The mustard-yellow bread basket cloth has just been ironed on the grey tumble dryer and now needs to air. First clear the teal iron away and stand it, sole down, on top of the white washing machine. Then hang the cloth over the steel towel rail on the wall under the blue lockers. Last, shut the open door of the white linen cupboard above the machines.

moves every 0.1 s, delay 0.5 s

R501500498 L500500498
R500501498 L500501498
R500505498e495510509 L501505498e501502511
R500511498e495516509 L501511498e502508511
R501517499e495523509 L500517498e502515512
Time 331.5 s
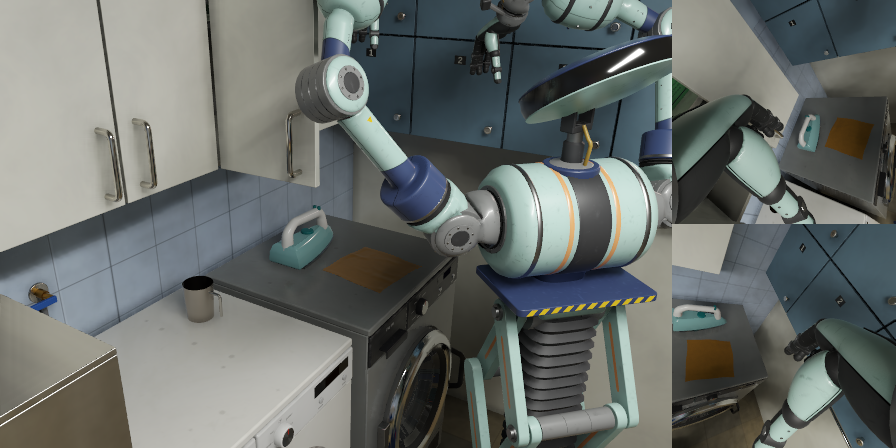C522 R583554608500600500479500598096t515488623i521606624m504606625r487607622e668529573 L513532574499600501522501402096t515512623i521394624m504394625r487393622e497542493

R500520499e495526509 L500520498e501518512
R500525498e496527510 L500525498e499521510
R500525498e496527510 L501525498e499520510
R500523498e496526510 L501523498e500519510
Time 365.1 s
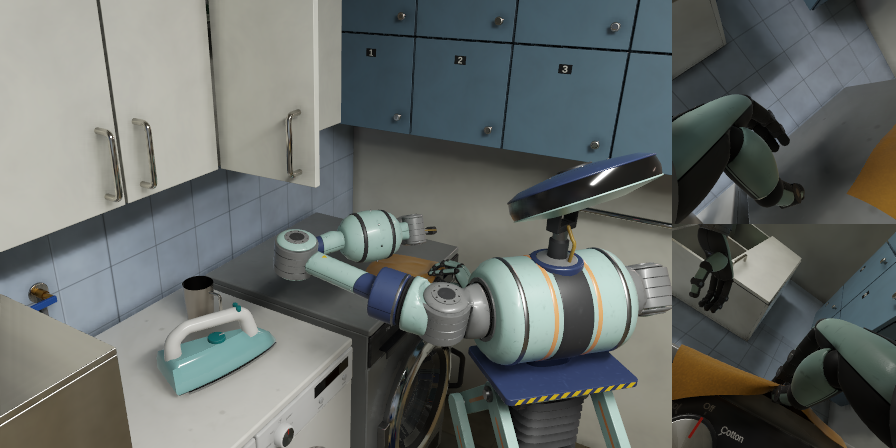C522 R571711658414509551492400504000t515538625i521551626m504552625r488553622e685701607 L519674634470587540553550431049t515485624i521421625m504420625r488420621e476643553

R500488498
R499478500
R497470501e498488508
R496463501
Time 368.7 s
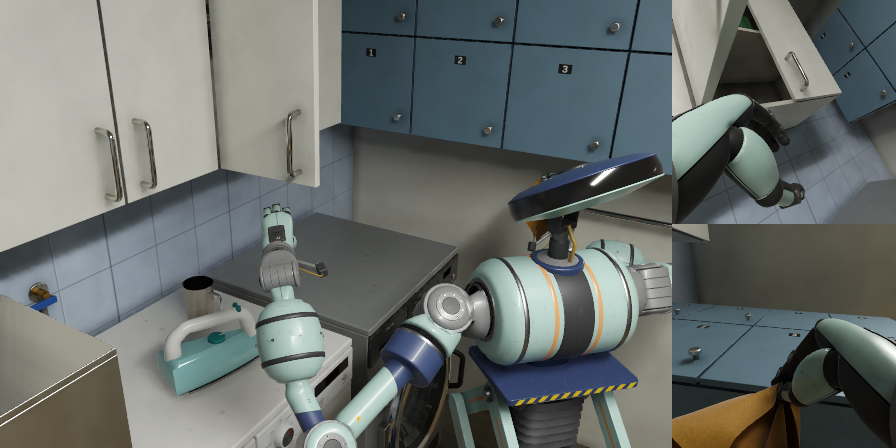C522 R650638665500464593493407464000t514542624i521550626m506550625r488547622e726678590 L468632560498547588516587454049t515485624i521421625m504420625r488420621e494694458

R542497537502505501500 L491451485504503504500
R537498536501503501500 L494462490502502503500
R534499535500502501500e477500524 L496475493502501502500
R531499534 L498487496
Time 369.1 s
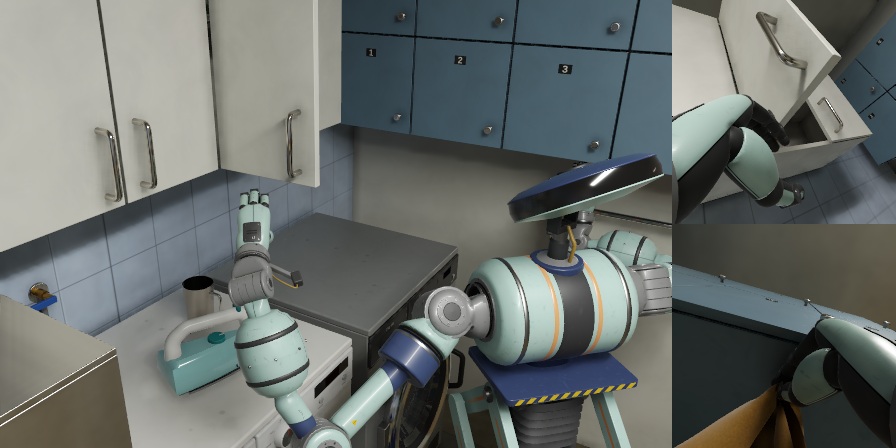C522 R676634680519456588488410458000t513542624i521550626m506550625r488547622e729675589 L459614544498525597508597475049t515485624i521421625m504420625r488420621e490697467

R528498533
R526500532500500500500
R525500529
R520500522
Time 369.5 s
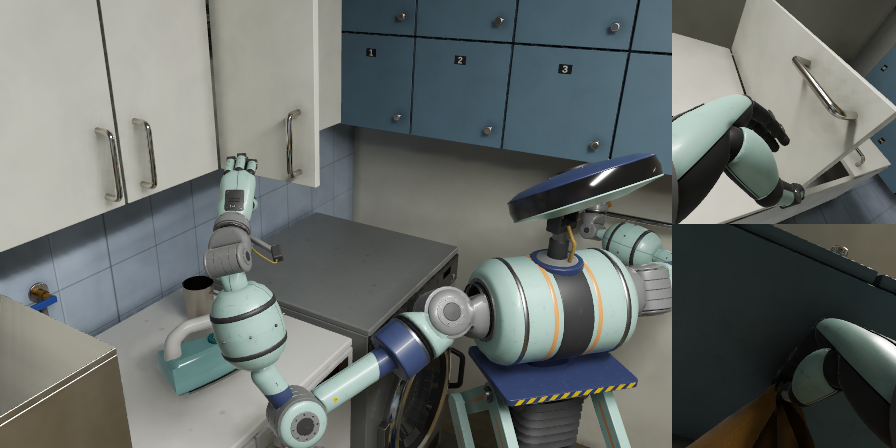C522 R694632697527453584486412455000t514542624i521550626m506550625r488547622e725675593 L455595538501519598501598481049t515485624i521421625m504420625r488420621e479684472

R514499513499500501500
R506503503496501502500
R501508497491502503500
R499514493485502506500
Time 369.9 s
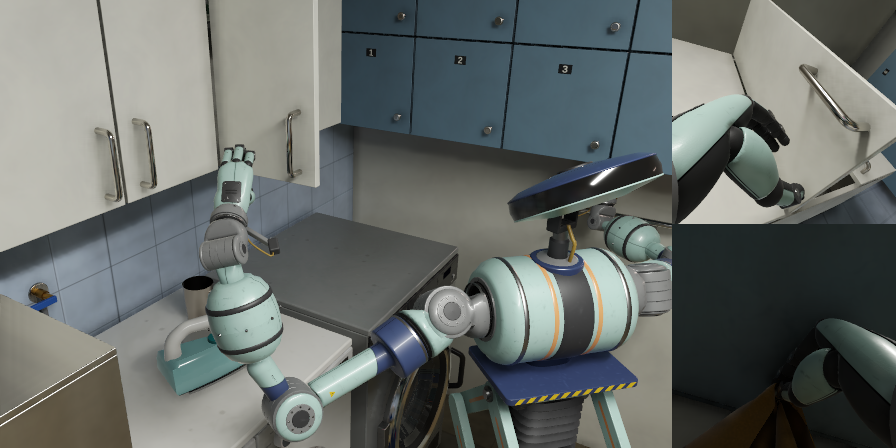C522 R707632712528453584485412455000t514542624i521550626m506550625r488547622e716674601 L454592537501518598500598482049t515485624i521421625m504420625r488420621e478682473

R496519491481502507500e519506484
R493524487479501508500 L500499498
R490527483478501508500
R487530479478500508500
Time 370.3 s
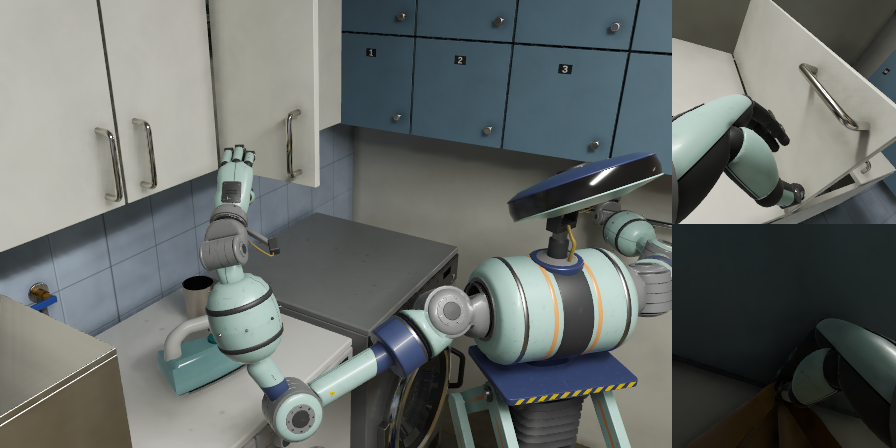C522 R714633720528455585486411457000t514542624i521550626m506550625r488547622e710673607 L454592537501518598500598482049t515485624i521421625m504420625r488420621e478682473

R485531476480500507500
R485530476482500506500
R485531475483500506500
R486532477485500506500
